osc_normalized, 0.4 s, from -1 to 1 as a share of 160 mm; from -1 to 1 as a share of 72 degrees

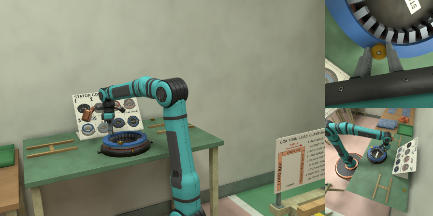R 677 81 79, 0 0 -100, -85 53 0, 27. Base. Camera -961 764 641, 82 -52 -24, -55 -84 -5

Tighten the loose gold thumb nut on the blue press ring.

[0.000, 0.000, 0.000, 0.000, 0.000, -0.642, 1.00, 0.000, 0.000, 0.000]
